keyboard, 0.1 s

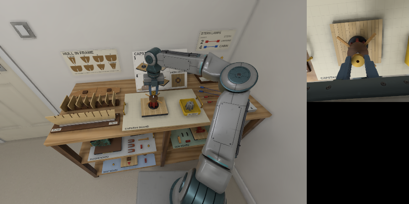R 1 466 549, 0 100 0, 99 0 12, 28. Camera 614, 0 71 71, 100 0 0

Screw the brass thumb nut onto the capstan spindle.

> f3 x4
